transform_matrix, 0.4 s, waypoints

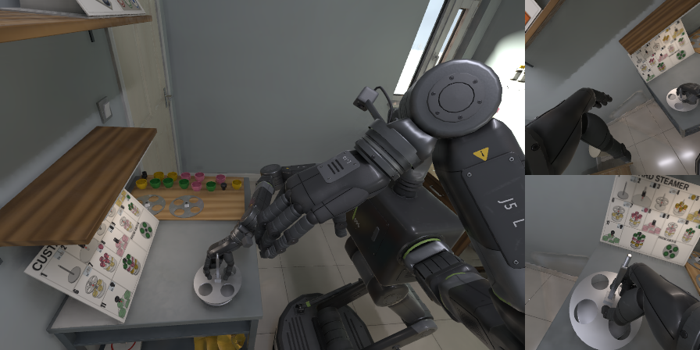R 547 -1 63, 7 39 -92, 99 -16 1, 22, tips 15 22 124, 16 72 126, 6 45 71, -10 41 64, -21 40 55. L 421 246 528, 0 0 -100, -100 0 0, 96, tips 15 12 123, 21 -106 124, 4 -106 125, -13 -107 122, -28 -104 102. Base. Camera 540 466 783, -18 -81 -56, -98 16 9
right matrix: 0.141 0.987 0.074 0.547 0.907 -0.159 0.391 -0.001 0.398 0.012 -0.917 0.063; gripper: 0.022; thumb: 0.015 0.022 0.124; index: 0.016 0.072 0.126; middle: 0.006 0.045 0.071; ring: -0.010 0.041 0.064; little: -0.021 0.040 0.055
left matrix: -0.001 -1.000 -0.001 0.421 -1.000 0.001 0.000 0.246 0.000 0.001 -1.000 0.528; gripper: 0.096; thumb: 0.015 0.012 0.123; index: 0.021 -0.106 0.124; middle: 0.004 -0.106 0.125; ring: -0.013 -0.107 0.122; little: -0.028 -0.104 0.102
base: 0.000 0.000 0.000

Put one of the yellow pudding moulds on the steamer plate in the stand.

right matrix: 0.141 0.987 0.074 0.546 0.907 -0.159 0.391 -0.002 0.398 0.012 -0.917 0.066; index: 0.016 0.073 0.126; middle: 0.006 0.044 0.073; ring: -0.010 0.041 0.066; little: -0.022 0.039 0.059
left matrix: -0.001 -1.000 -0.001 0.421 -1.000 0.001 0.002 0.246 -0.002 0.001 -1.000 0.528
